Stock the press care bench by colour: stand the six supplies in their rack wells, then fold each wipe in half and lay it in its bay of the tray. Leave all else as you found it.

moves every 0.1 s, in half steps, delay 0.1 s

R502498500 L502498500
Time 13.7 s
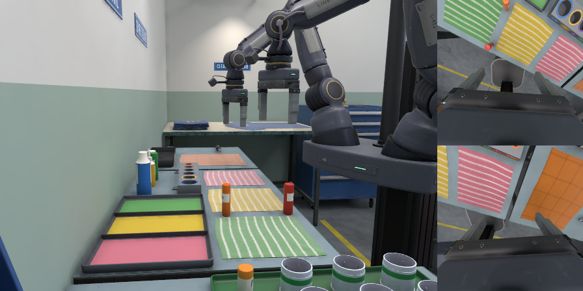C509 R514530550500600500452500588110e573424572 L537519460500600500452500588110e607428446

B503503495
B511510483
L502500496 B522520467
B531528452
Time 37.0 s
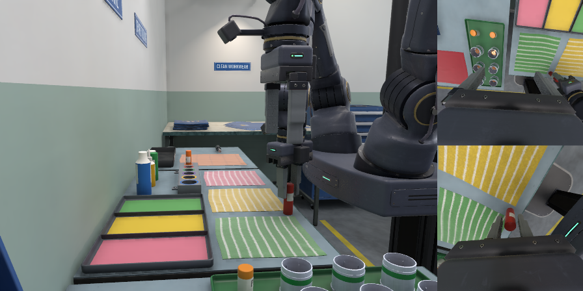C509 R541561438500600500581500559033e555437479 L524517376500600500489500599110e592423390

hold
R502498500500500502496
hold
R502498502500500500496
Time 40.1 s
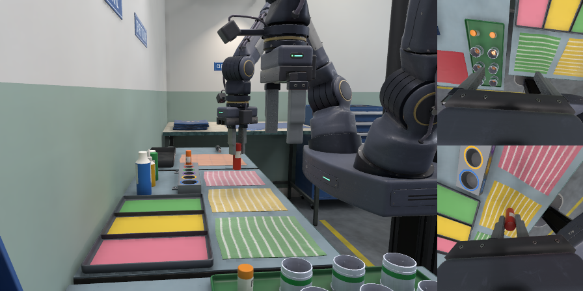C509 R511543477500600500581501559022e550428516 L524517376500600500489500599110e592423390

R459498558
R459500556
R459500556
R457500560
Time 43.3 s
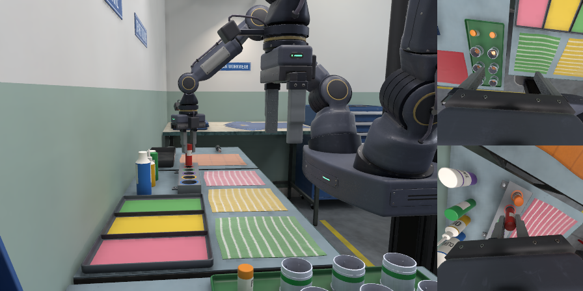C509 R473552526500600500581500559022e533442535 L524517376500600500489500599110e593423390

R500520500
R502524500e488514508
R502524500e488514508
R502520500e488512502
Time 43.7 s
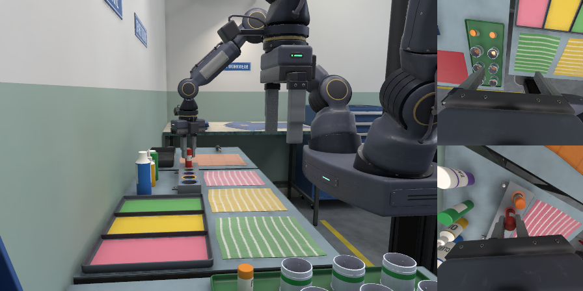C509 R473557526500600500581500559022e531445535 L524517376500600500489500599110e593423390

R502514500
R502512500
R502508502
R502504502
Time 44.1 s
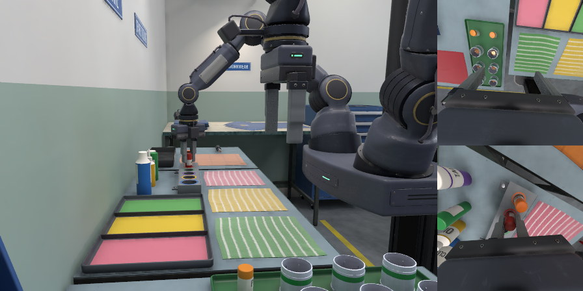C509 R473560526500600500581500559022e529447535 L524517376500600500489500599110e592423390

hold
hold
R502506502
R502508500500500500515
R502508500500500500511
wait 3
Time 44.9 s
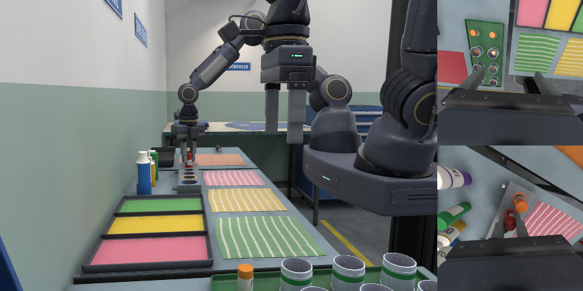C509 R473560526500600500581500559023e529447535 L524517376500600500489500599110e592423390

R502498502
hold
hold
hold
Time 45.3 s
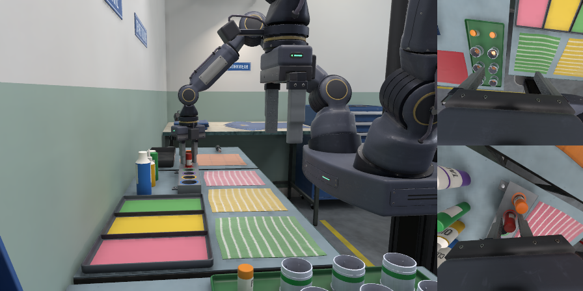C509 R473561526500600500581500559033e529447535 L524517376500600500489500599110e593423390

R500488500
R502476500
R502462500
R502454500500500500505
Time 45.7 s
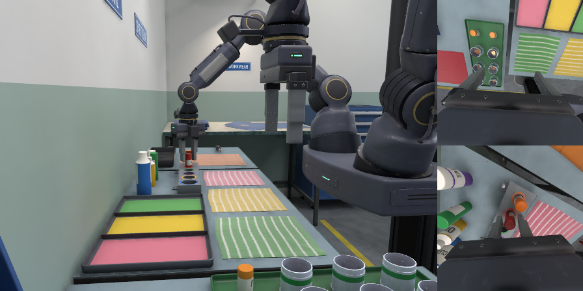C509 R473558526499600500581501559033e530446535 L524517376500600500489500599110e593423390

R498442500500496500500
R494434500500490502504
R482444494502480504500
R474466488502472506500
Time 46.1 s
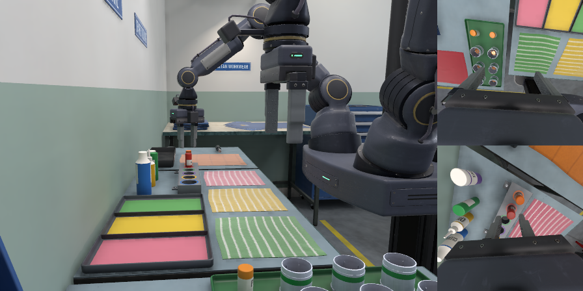C509 R472545526498600500578501563038e535441536 L524517376500600500489500599110e592423390

R468486486502468506500
R468496488504466506500
R468498486504466506500
R468498486502466508504
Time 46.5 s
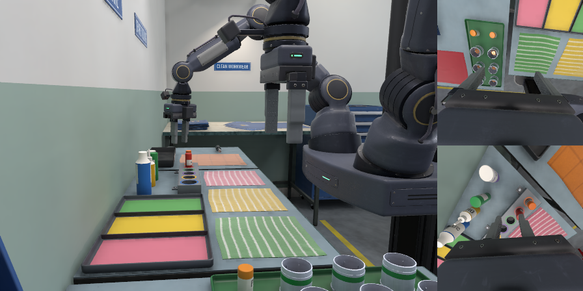C509 R465543523494600501560503580037e534442535 L524517376500600500489500599110e592423390

R470500486502466508500
R468500486504466508505
R468500486504466506500
R468498486502466506500
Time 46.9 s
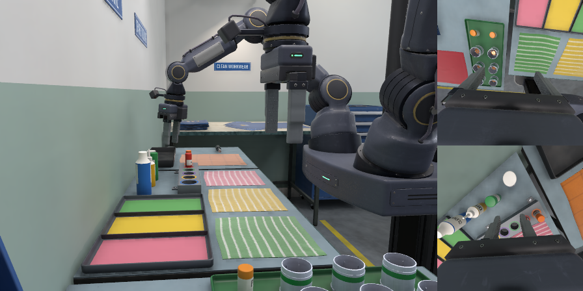C509 R458543519488599501538503592042e531444535 L524517376500600500489500599110e593423390

R470498488502468508500
R470500486502468508503
R468500486504466508500
R470500486504466506500
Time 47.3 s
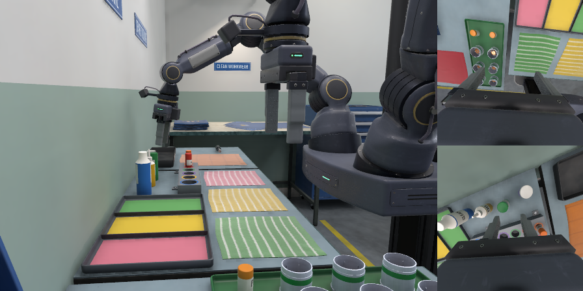C509 R451543516484599499514503599045e528448535 L524517376500600500489500599110e593423390

R474498488502472506500
R478498490502476506500
R484498492502482504500
R490498496500488502500
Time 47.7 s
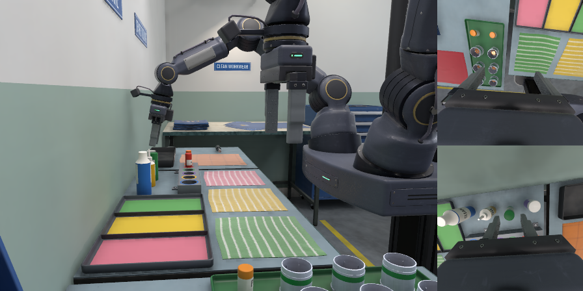C509 R445543513480598498493501600045e525451535 L524517376500600500489500599110e593423390

R496498498500494502500
hold
hold
hold
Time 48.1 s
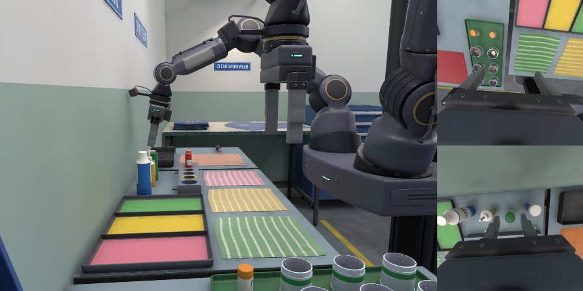C509 R444543513479598497489501599045e525452535 L524517376500600500489500599110e593423390

R502506500
R502516498
R502524498
R502530500500500500503
R500538500
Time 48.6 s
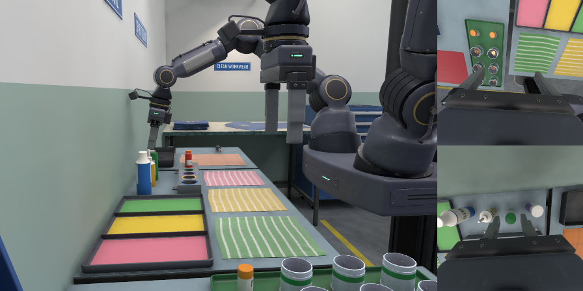C509 R444546512479598497489501599045e524453534 L524517376500600500489500599110e593423390

R500544500
R500540500500498500496
R502536500
R502526502500500502500
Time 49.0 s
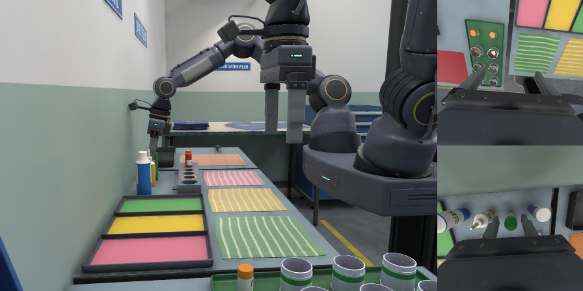C509 R443555512479598497489501599048e521457534 L524517376500600500489500599110e593423390

R504516502
hold
R502500500
hold
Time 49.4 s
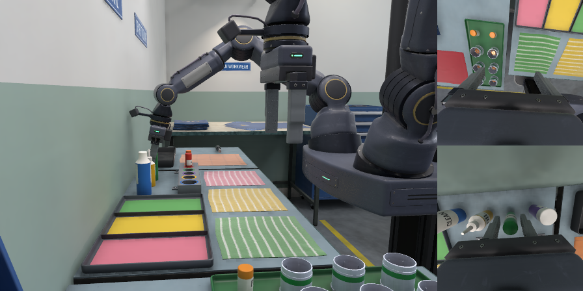C509 R444559512479598497489501599044e520459534 L524517376500600500489500599110e593423390

R502498500500500500496
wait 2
R502498500500500500506
R502498500500500500506
R502498500500500500506
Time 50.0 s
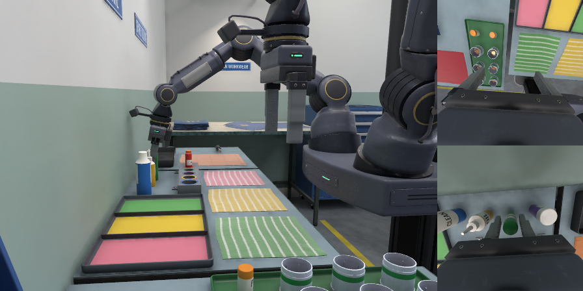C509 R444559512479598497489500599039e520459534 L524517376500600500489500599110e593423390

R502498500500500500506
R502498500500500500506
R502500500500500500506
R500500500500500500506
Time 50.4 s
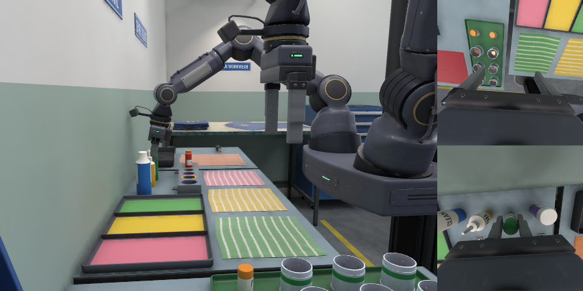C509 R444559512479598497489500599031e520459533 L524517376500600500489500599110e593423390

R500498500500500500506
R502498500
R502498502500500500506
R502498502
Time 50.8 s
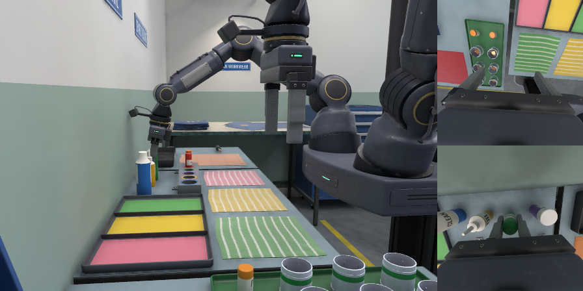C509 R444559512479598497489500599027e519459533 L524517376500600500489500599110e593423390

hold
hold
R502488500
R502476500
R502462500
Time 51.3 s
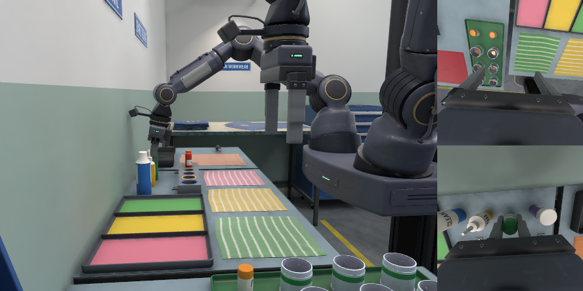C509 R444558512479598497489500599027e520459533 L524517376500600500489500599110e593423390

R502454502
R508444504500506502500e520476506
R516446504500514500500e524470504
R526460504500524500500
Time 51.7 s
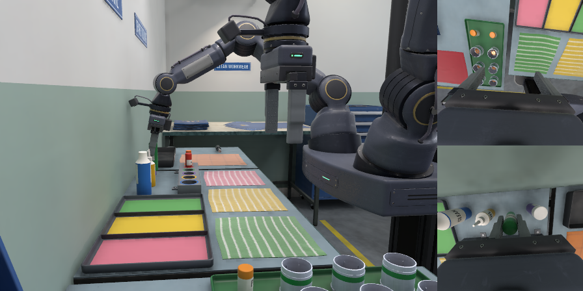C509 R444549513479598498490500600027e523454534 L524517376500600500489500599110e593423390

R532482504500532500500
R536496504500534500500
R536498502500534500500
R536498502500534500500
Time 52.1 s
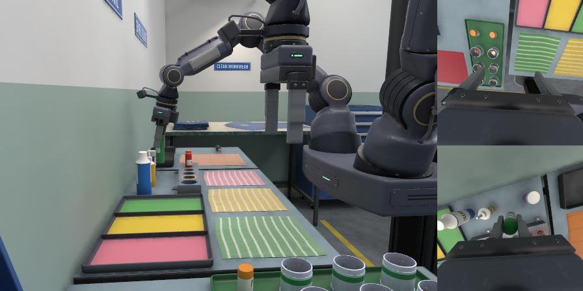C509 R450544513479598502511500599027e528448533 L524517376500600500489500599110e593423390

R534500504500534498500
R534500504500534500500
R536500504500532500500
R536500506500532500500
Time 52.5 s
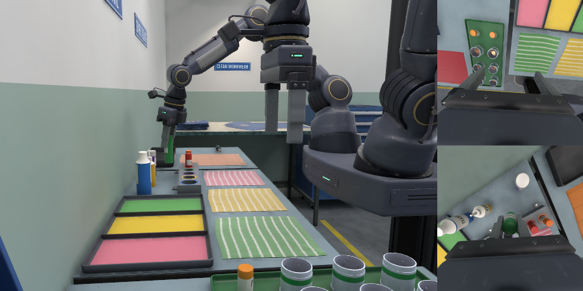C509 R457544514480598507536500593027e531443529 L524517376500600500489500599110e593423390

R534500506500534500500
R536500502500534500500
R536500502500534500500
R538498502500534500500
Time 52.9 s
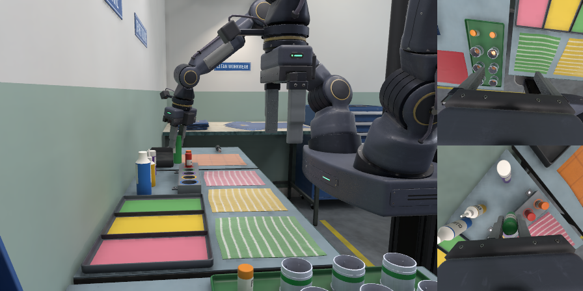C509 R465545515482598512558501581027e535439526 L524517376500600500489500599110e593423390

R536500502500534500500
R532504502500530498500
R526508504500524498500
R516514504500514500500
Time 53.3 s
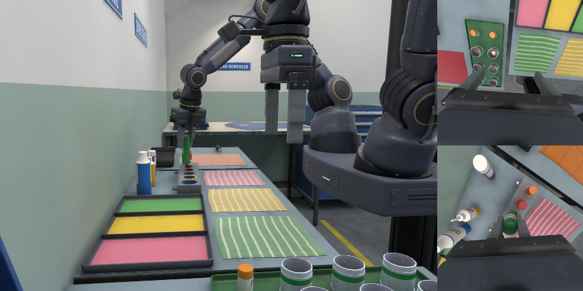C509 R472545516486598516576500565027e538437522 L524517376500600500489500599110e593423390

R510518502
R506514500
hold
hold
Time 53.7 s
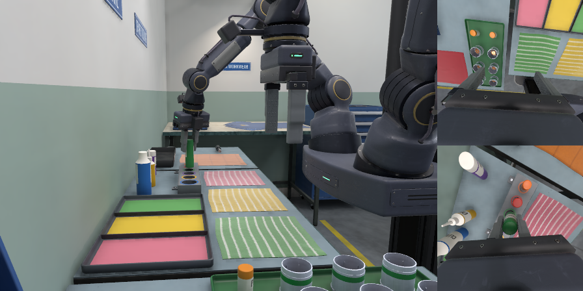C509 R474548516487598517580500560027e537437521 L524517376500600500489500599110e593423390

hold
R500498502
R500500500
R500504500
R498508498
R500514500
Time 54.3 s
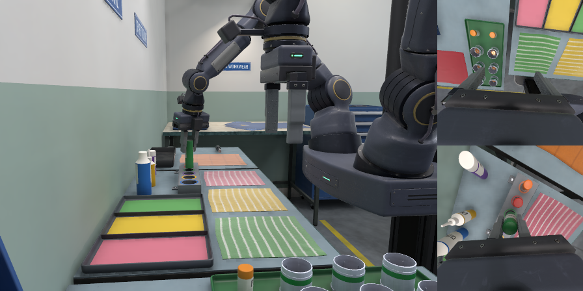C509 R474549516487598517580500560027e536438521 L524517376500600500489500599110e593423390

R502520500
R502524500
R500526498
R500520498
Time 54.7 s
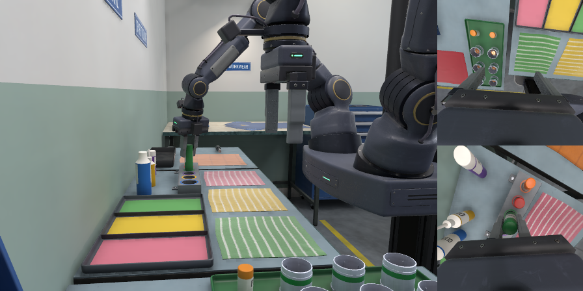C509 R473553516487598517580500560027e534440519 L524517376500600500489500599110e593423390

R502516500
R502512500
R502508500498502500500
hold
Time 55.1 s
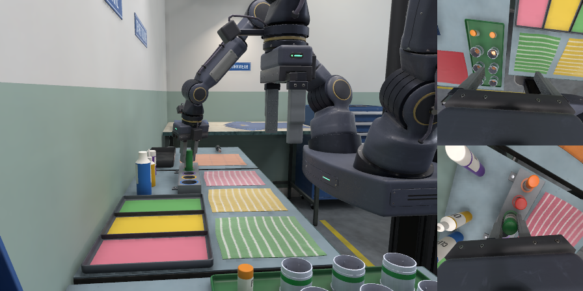C509 R473557516487598517580500560027e532442518 L524517376500600500489500599110e593423390

hold
R502504500
R502504500500500500515
R502504500500500500511
hold
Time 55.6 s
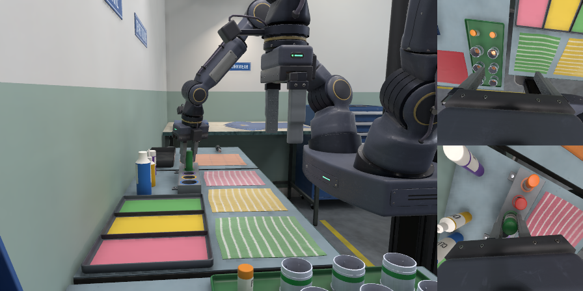C509 R473558516487598517581500559027e532442518 L524517376500600500489500599110e592423390

hold
hold
hold
hold
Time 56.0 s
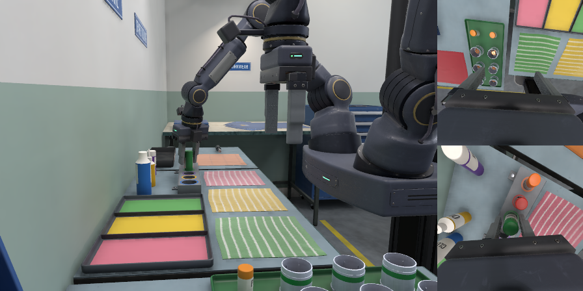C509 R473558515487598517581500559038e531442518 L524517376500600500489500599110e592423390

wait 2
R500490500
R500478500
R502464502
R502454504500498500504
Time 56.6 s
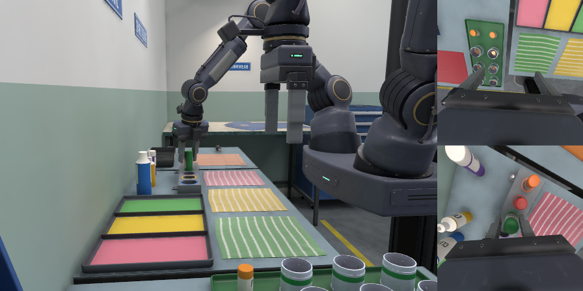C509 R473556515487598517581500559038e532441518 L524517376500600500489500599110e593423390

R498440504500496500500e526478522
R490436504500492500503
R478450512500482500500
R468472516500472500500
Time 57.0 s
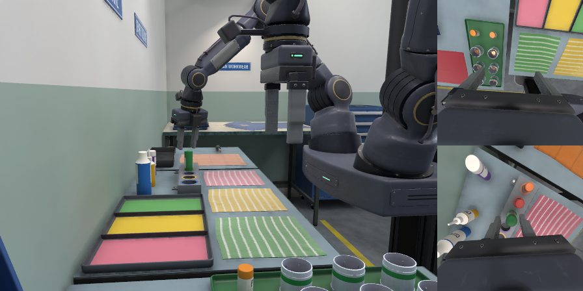C509 R472544516487598516579501562042e538436523 L524517376500600500489500599110e593423390

R464490518500466500500
R464500518500466500500
R462504516500466500503
R460504516500466502504
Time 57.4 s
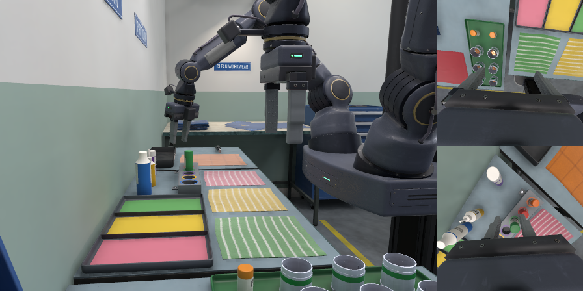C509 R464541519484598513563500578041e536438527 L524517376500600500489500599110e592423390

R462504516500466502500
R464502518500466500505
R464504518500466500500
R464506518500466502500
